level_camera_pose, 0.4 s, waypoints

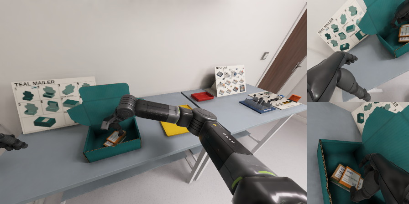R -195 427 362, 0 100 0, -89 0 45, 40, tips 15 9 117, 15 84 117, 6 45 62, -10 43 56, -22 42 51. L -399 309 145, 0 100 0, 34 0 -94, 96, tips 15 12 123, 21 -106 124, 4 -106 125, -13 -107 122, -28 -104 102. Base. Head -20 29. Camera 504, 1 54 84, 100 -3 0
R451607340500600500411500545040t500500500i500500500m500500500r500500500l500500500 L400577286500600500534500406096t500500500i500500500m500500500r500500500l500500500 B500500500 E500500

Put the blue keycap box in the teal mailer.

R467594341500600500426500568042t500499502i500502503m500499509r500498508l500498506
